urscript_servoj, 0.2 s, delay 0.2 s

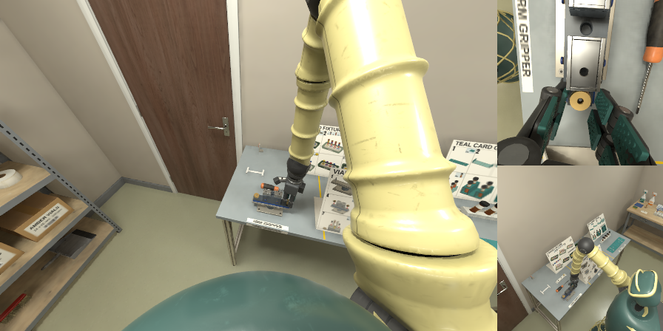R joints 136 2 -12 130 45 -9 -104, 537 -321 88, 0 0 -100, 75 -66 0, 34. Torso joints 775. Camera 132 -21 749, 71 -18 -68, -24 -97 0
servoj([2.3698, 0.0436, -0.2055, 2.2647, 0.7866, -0.1533, -1.8140])
rq_move(178)
set_torso([0.775])

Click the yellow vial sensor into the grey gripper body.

servoj([2.4629, -0.0295, -0.2677, 2.3002, 0.8197, -0.2566, -1.7912])
rq_move(141)
